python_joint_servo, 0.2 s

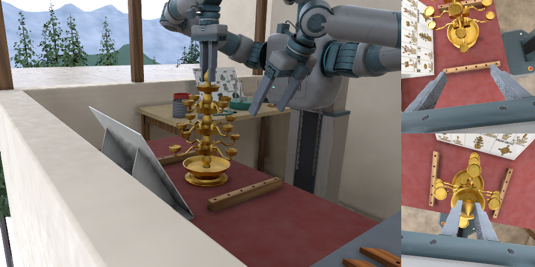R joints 111 16 -87 98 -69 95 -100, 536 3 363, 0 0 -100, 6 -100 0, 27. L joints 104 65 -92 112 -61 77 -43, 526 264 301, -1 -48 -87, -100 0 0, 99. Torso joints 651. Base. Camera 1184 852 463, -57 -78 -26, -81 59 1
right.servo_j([1.944, 0.281, -1.526, 1.706, -1.197, 1.665, -1.747])
right.gripper.move(0.027)
left.servo_j([1.821, 1.129, -1.601, 1.957, -1.057, 1.336, -0.751])
left.gripper.move(0.099)
torso.move(0.651)
base.move(0.000, 0.000, 0.000)

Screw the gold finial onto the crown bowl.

right.servo_j([1.937, 0.283, -1.529, 1.714, -1.204, 1.658, -1.743])
right.gripper.move(0.000)
